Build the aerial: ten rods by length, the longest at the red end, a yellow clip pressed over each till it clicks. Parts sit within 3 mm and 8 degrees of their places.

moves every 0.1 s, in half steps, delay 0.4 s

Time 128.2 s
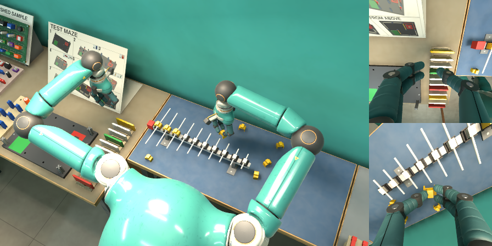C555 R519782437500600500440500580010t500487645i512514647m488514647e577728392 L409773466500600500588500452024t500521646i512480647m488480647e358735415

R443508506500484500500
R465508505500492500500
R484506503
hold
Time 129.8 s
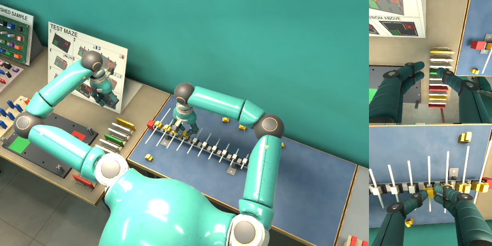C555 R486787440496600501411496544010t500487645i512514647m488514647e554732404 L409773466500600500588500452024t500521646i512480647m488480647e358735415

R500528500
R500528500
R500526500
R498518501
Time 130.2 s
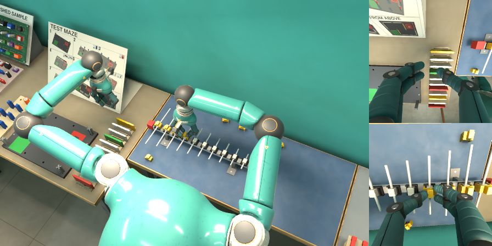C555 R486789440496600502411496545010t500487645i512514647m488514647e554733405 L409773466500600500588500452024t500521646i512480647m488480647e358735415

R498508501e496494500
R500498500e496492500
R500490500e497492499
hold
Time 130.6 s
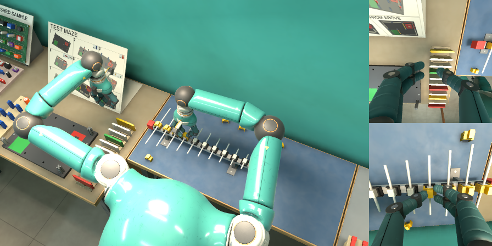C555 R486790440496600502411495545010t500487644i512514647m488514647e554734405 L409773466500600500588500452024t500521646i512480647m488480647e358735415

R500490500
R500492500
hold
hold
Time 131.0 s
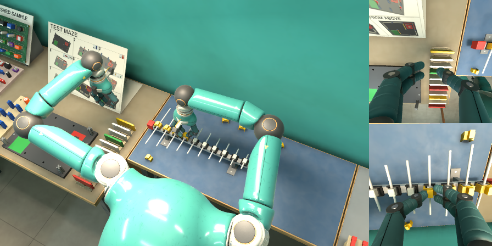C555 R486789440496600501410496544010t500487645i512514647m488514647e554733404 L409773466500600500588500452024t500521646i512480647m488480647e358735415

Rt500501500i500499500m500501500
Rt500499501i500501500
R500508500t500495502i500505501m500505501
Rt500490503i500509502m500508502
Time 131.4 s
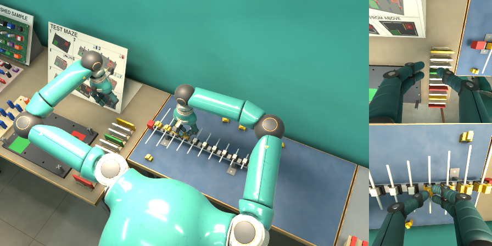C555 R486788440496600501411496544000t500491643i512508645m488508645e554732404 L409773466500600500588500452024t500521646i512480647m488480647e358735415

Rt500489503i500509502m500508502
R500496500t500488503
R502476499t500487504
R493464494t500487502i500507500m500507500
R476466487i500509500m500508500
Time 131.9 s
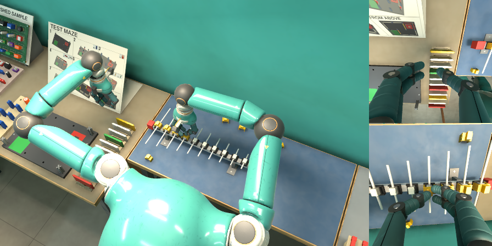C555 R486788440496600502411496544001t500492642i512511646m488512646e554732404 L409773466500600500588500452024t500521646i512480647m488480647e358735415

R451484469499502498500
R426502452499504498500m500504500
R411516444499506498500t500500499e435488507
R409524444499510498500
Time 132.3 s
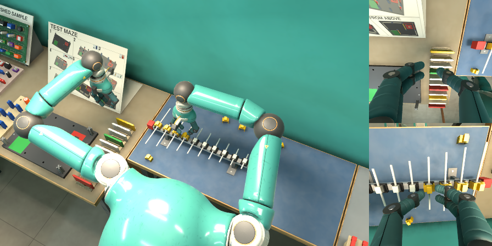C555 R485783440496600501411496544022t500479646i512517647m488518647e553730404 L409773466500600500588500452024t500521646i512480647m488480647e358735415

R408532447499510498500
R406540457497510499500
R415542477497510499500
R434540505499508498500
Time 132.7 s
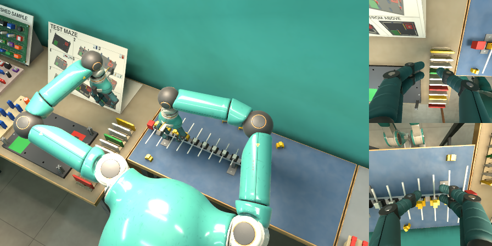C555 R471783431497600501412497547034t500473646i512525647m488525647e543727405 L409773466500600500588500452024t500521646i512480647m488480647e358735415

R460534523499506498500
R483524525500504500500
R497514519
hold
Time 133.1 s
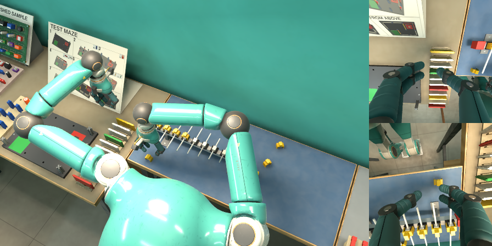C555 R452791422499600500416499554034t500474645i512525647m488525647e525729406 L409773466500600500588500452024t500521646i512480647m488480647e358735415

R501502502
R500500500500502500500
Re499494498
R500500500500500500500
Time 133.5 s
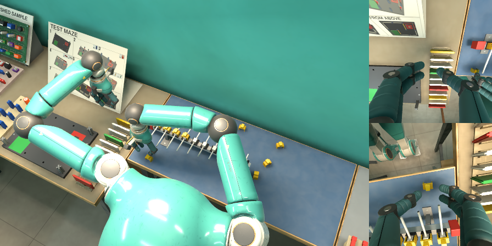C555 R447796427500600500417500556034t500474645i512525647m488525647e518734406 L409773466500600500588500452024t500521646i512480647m488480647e358735415

hold
hold
R502514499500492500500t500501500i500499500m500498500
R505528498500486500500t500504499i500496499m500496499
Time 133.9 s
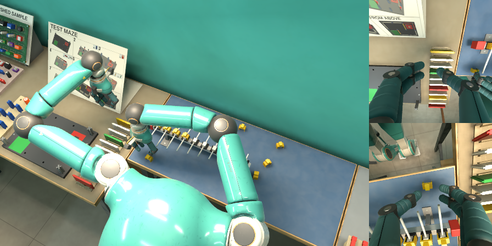C555 R447796427500600500418500557034t500474645i512525647m488525647e518733406 L409773466500600500588500452024t500521646i512480647m488480647e358735415

R505534496500490500500t500501500i500499500m500499500
R502530499500496500500t500504499i500496499m500496499
R499524498500498500500t500501501i500499500m500499500
R500518500t500502500i500498500m500497500
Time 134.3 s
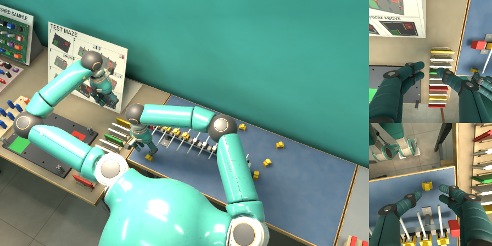C555 R447797427500600500417500555033t500474645i512525647m488525647e518734406 L409773466500600500588500452024t500521646i512480647m488480647e358735415

R500510500t500501501i500498501
R500504500t500504500i500496500m500496500
R500502500i500495500m500495500
Rt500505500i500495500
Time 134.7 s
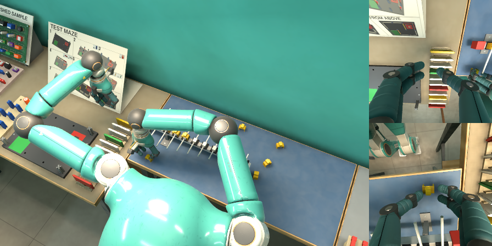C555 R447804426500600500414500551027t500477645i512522646m488521646e519737407 L409773466500600500588500452024t500521646i512480647m488480647e358735415

Rt500504500i500495500m500495500
Rt500504500i500495500m500495500
Rt500504500i500495500m500495500
Rt500504500i500495500m500495500
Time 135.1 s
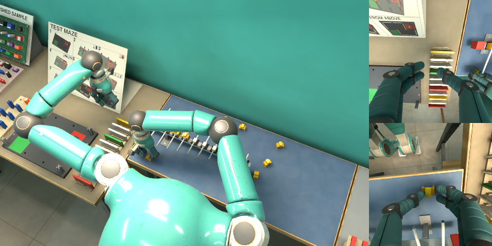C555 R447805426500600500414500551021t500480645i512519647m488518646e519738407 L409773466500600500588500452024t500521646i512480647m488480647e358735415

Rt500504500i500495500m500495500
Rt500501500i500499500m500499500
R500498500t500504498i500496498m500497498
R499486492t500509496i500494497m500494497
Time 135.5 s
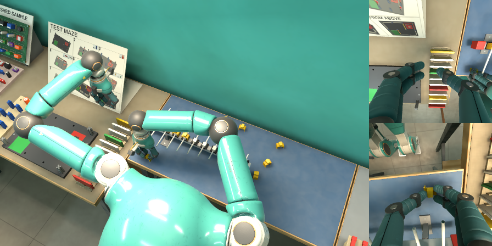C555 R448805426500600500414500551010t500485645i512513647m488512647e519738407 L409773466500600500588500452024t500521646i512480647m488480647e358735415

R501470482t500511495i500492496m500492496e506474495
R513452466500498500500
R532440455500496500500m500492497
R565434473500494500500t500510496
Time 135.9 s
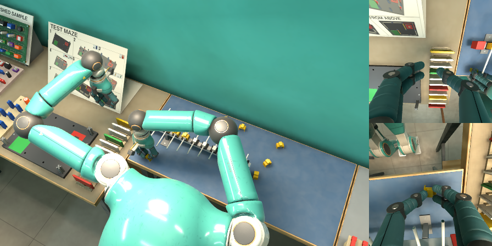C555 R447805426500600500414500551007t500486646i512511647m488511647e519738407 L409773466500600500588500452024t500521646i512480647m488480647e358735415

R594436499500494500500m500493498
R608444521498494501500e600472488
R610454536497492499500
R611464546499492498500t500506498i500495499m500495498
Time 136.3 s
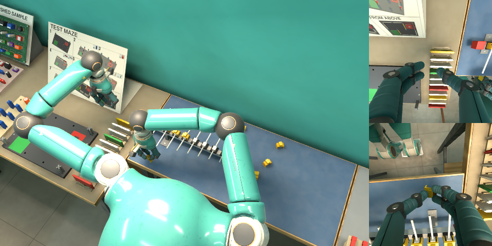C555 R452794419500600501413500549006t500487645i512510646m488510646e524731406 L409773466500600500588500452024t500521646i512480647m488480647e358735415

R608474554499494498500
R594488552499494498500t500498504i500501503m500499502
R574504543500494500500t500498503i500500502m500500502
R548516529t500500503
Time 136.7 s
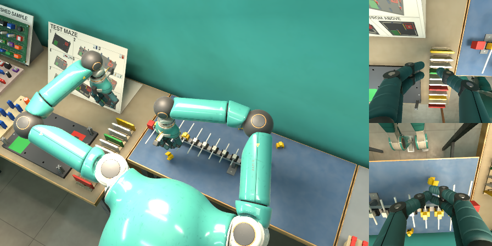C555 R475782424499600500410499544000t500495642i512505644m488505645e544725404 L409773466500600500588500452024t500521646i512480647m488480647e358735415

R527520516t500502499i500498499m500499499e515504495
R510514508t500506497i500495498m500495498e504500498
Rt500510495i500491497m500491497
Rt500507497i500494498m500494498
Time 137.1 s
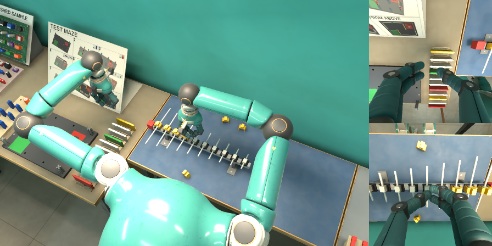C555 R493781434499600500409499540000t500493645i512505646m488505646e559728401 L409773466500600500588500452024t500521646i512480647m488480647e358735415

Rt500501500i500499500m500499500
R500498500
R506488504500498500500t500497500i500503500m500503500
R516480515502496499500t500491500i500510500m500510500
R537492534502492499500t500486500i500514500m500514500
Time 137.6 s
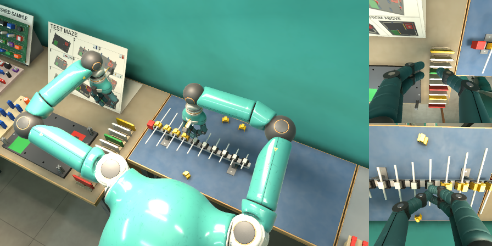C555 R496783436499600500408500540000t500496644i512503646m488503646e561729401 L409773466500600500588500452024t500521646i512480647m488480647e358735415

R558512551502488499500t500488501i500513501m500513501
R571532565504484498500
R577542573504480498500m500504500e522530499
R578546577504480498500e514530502
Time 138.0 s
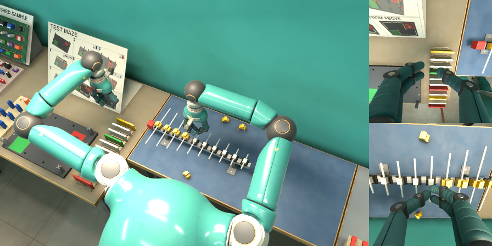C555 R498780438500600501408500538001t500490645i512508646m488508646e562728400 L409773466500600500588500452024t500521646i512480647m488480647e358735415

R574544576505480498500e507532506
R564538570505480498500e499526507
R550530558505482498500e495522509
R534520542504488498500
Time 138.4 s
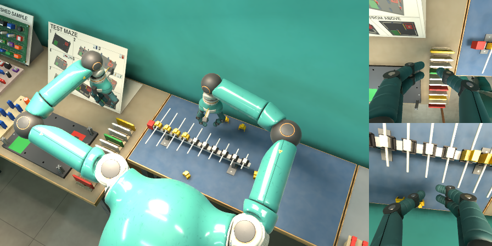C555 R513787452500600502403500526021t500481646i512518647m488519647e566734400 L409773466500600500588500452024t500521646i512480647m488480647e358735415

R520514526502492499500
R510508513
hold
hold
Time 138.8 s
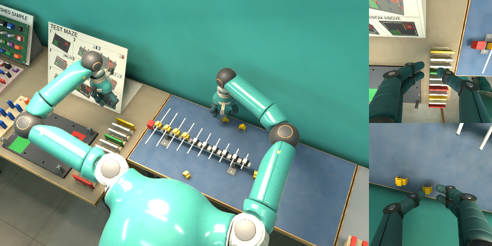C555 R526795466501600505401500513021t500480646i512519647m488519646e567740402 L409773466500600500588500452024t500521646i512480647m488480647e358735415

hold
R502516504
R502530505
R501534506
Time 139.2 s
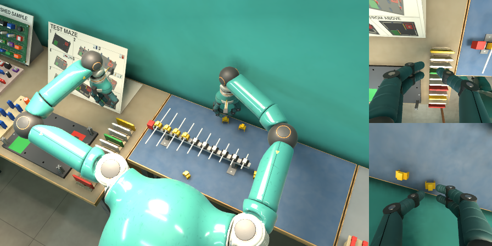C555 R528796469501600505401500510021t500480646i512519647m488519646e566742402 L409773466500600500588500452024t500521646i512480647m488480647e358735415

R500530504
R500524500
R500518500502500499500t500505500i500495500m500496500
R500510500t500506500i500494500m500495500
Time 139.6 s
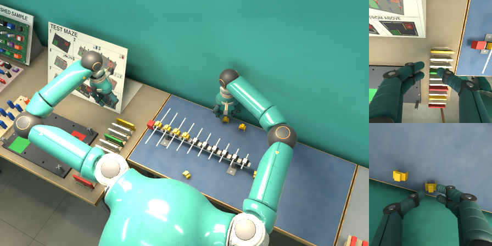C555 R528800469501600505401500511021t500480646i512519647m488519646e566744403 L409773466500600500588500452024t500521646i512480647m488480647e358735415

hold
Rt500506500i500494500m500495500
Rt500501500i500499500m500495500
Ri500499499m500495500
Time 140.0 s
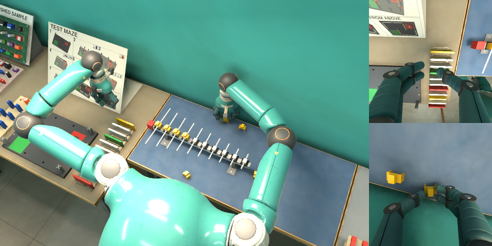C555 R528805470501600506401500510017t500482646i512517647m488518646e566747403 L409773466500600500588500452024t500521646i512480647m488480647e358735415

R500502500t500502499i500497499m500499500
Rt500507497i500494498m500498499
Rt500512496i500491497m500496498
R500498500t500513495i500489496m500493497
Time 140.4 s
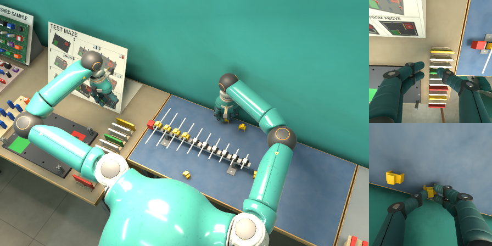C555 R528805470501600506401500511010t500486646i512514648m488512647e566747403 L409773466500600500588500452024t500521646i512480647m488480647e358735415

R499488498i500488496
R494472496500502500500i500487495m500492497
R479450488498508501500
R466436478498512501500e490458498
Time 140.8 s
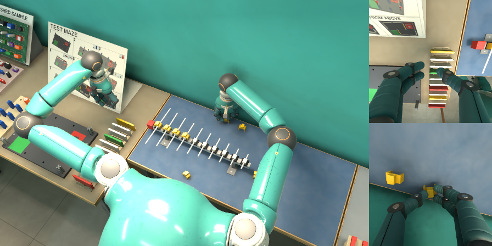C555 R528805470501600506401500511008t500487646i512514648m488512647e566747403 L409773466500600500588500452024t500521646i512480647m488480647e358735415

R449434466498516501500e486454498
R437438454498520501500e486456498
R430450442496524502500
R428456434496524502500
